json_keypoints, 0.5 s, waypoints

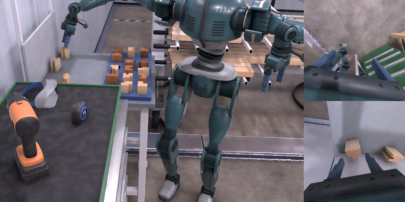R 75 -819 88, 24 -24 -94, 71 71 0, 64. L 300 340 233, 0 0 -100, 94 -34 0, 110. Base. Camera 1537 371 825, -79 -34 -52, -42 91 4
{"right": {"points": [46.2, -790.6, 201.4, 45.4, -848.8, 88.4, 104.3, -789.6, 88.4]}, "left": {"points": [300.2, 340.3, 353.3, 361.4, 317.7, 233.4, 239.4, 362.5, 233.2]}, "base": [0.0, 0.0, 0.000]}

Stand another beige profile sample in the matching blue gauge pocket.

{"right": {"points": [47.4, -792.2, 162.0, 46.8, -850.4, 49.0, 105.7, -791.1, 49.1]}, "left": {"points": [300.5, 339.9, 353.3, 361.6, 317.3, 233.4, 239.6, 362.1, 233.2]}, "base": [0.0, 0.1, 0.000]}
